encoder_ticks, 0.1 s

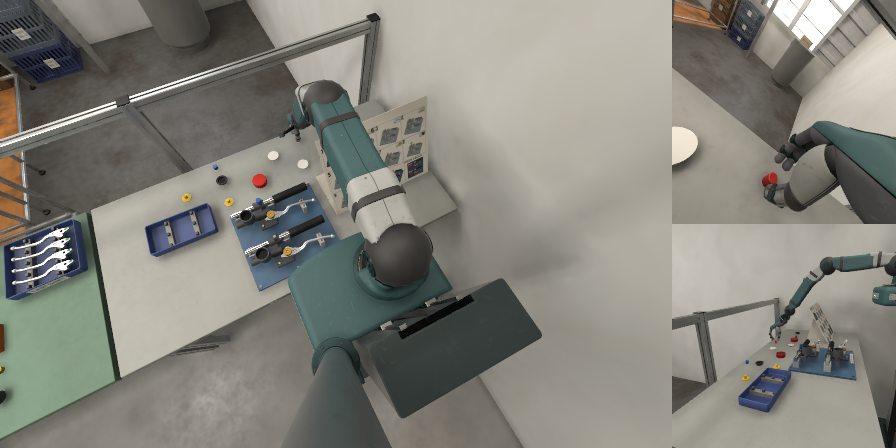R joints 3 81 62 0 0, 757 -24 38, 0 0 -100, 100 -6 0, 30, tips 15 24 125, 24 70 126, 7 69 125. Torso joints 857. Base. Head -25 68. Camera -8 150 934, 34 -16 -93, -42 -91 0
2085,2969,2756,2048,2049,30,15,24,125,24,70,126,7,69,125,857,0,0,2048,1763,2823

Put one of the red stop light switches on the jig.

2084,2992,2736,2043,2049,30,15,24,125,24,70,126,7,69,125,857,0,0,2048,1763,2822
